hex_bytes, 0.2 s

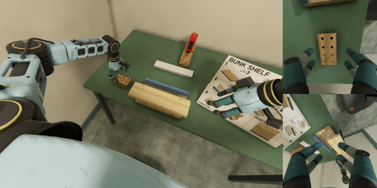R 261 367 207, -25 91 34, -81 0 -59, 40, tips 19 -28 131, 19 28 131, -19 28 131, -19 -28 131. L -136 580 528, 4 100 5, -48 7 -87, 80, tips 19 48 132, 19 -48 131, -19 -48 131, -19 48 132. Base. Head 27 56. Camera 671, 0 83 55, 100 0 0

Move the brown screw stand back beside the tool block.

800800800800800800A518008008008008008008008008008008008007EF7BF8067987ED7AD49B800800800800800800800800800800800800800800800800800
